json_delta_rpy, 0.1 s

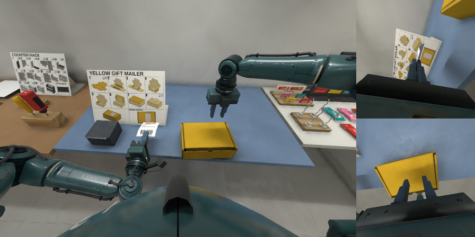R 516 -170 181, 0 0 -100, 3 -100 0, 34. L 432 130 144, 100 -2 -7, -7 0 -100, 0. Base. Head 0 45. Camera 111 -1 560, 71 0 -71, 0 -100 0

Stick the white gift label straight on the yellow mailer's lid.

{"left": {"position": {"x": -0.1, "y": -19.4, "z": -0.1}}}
